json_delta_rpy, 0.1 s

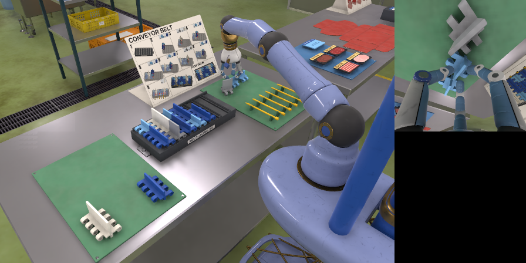R 665 -280 46, 0 -17 -98, 100 0 0, 30, tips 0 -23 147, 20 11 147, -20 11 147. Base. Camera -137 717 725, 56 -54 -62, -69 -72 0

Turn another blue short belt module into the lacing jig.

{"arm": {"position": {"x": 0.0, "y": -0.3, "z": -3.5}}}
